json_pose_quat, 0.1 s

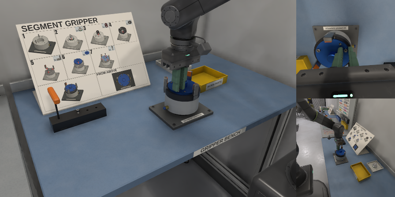R 454 142 118, 0 0 -100, -6 100 0, 15. Base. Camera -38 579 459, 72 -48 -51, -55 -84 1
{"arm": {"position": [0.454, 0.142, 0.118], "rotation": [0.000, 0.028, -1.000, 0.001], "gripper": 0.015}, "base": [0.000, 0.000, 0.000]}

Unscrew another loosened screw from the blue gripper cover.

{"arm": {"position": [0.453, 0.143, 0.119], "rotation": [0.000, 0.011, -1.000, 0.002], "gripper": 0.024}}
